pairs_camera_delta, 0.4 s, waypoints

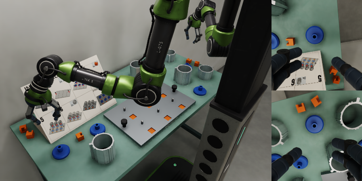R 366 -336 1434, 1 79 62, 59 49 -64, 48, tips 0 -33 145, 12 32 146, -12 32 146. L -355 112 875, 1 78 62, -88 31 -37, 48, tips 0 33 145, 12 -32 147, -12 -32 147. Base. Camera 864, 0 -78 -62

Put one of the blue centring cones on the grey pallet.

R: position x=+0 y=+84 z=+67 grip=-1 thumb thumb_x=+0 thumb_y=+0 thumb_z=+0 index index_x=+0 index_y=+0 index_z=+0 middle middle_x=+0 middle_y=+0 middle_z=+0 | L: position x=+1 y=+84 z=+67 grip=+1 thumb thumb_x=+0 thumb_y=+0 thumb_z=+0 index index_x=+0 index_y=+1 index_z=+0 middle middle_x=+0 middle_y=-1 middle_z=+0 | base forward=+0 left=+0 turn_left=+0.0
